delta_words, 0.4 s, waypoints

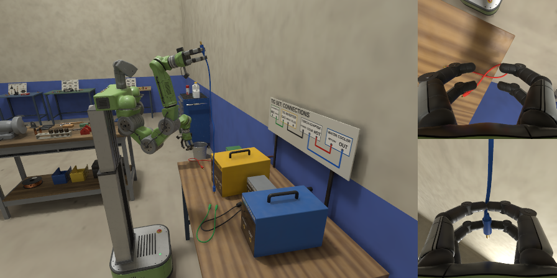R -16 -3 1131, 93 -22 -30, 30 -3 95, 0, tips 19 -8 131, 18 6 132, -18 12 129, -18 -14 130. L -197 740 1758, 0 100 1, -54 0 84, 37, tips 19 26 131, 18 -27 130, -18 -26 131, -18 26 131. Base. Camera 877, -1 35 94, 100 2 0

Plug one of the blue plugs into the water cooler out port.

R right 0t499519484i500469471m500473478r500530478 L right 0 close 1t500500501i500500500m500500500r500500500 B500500500
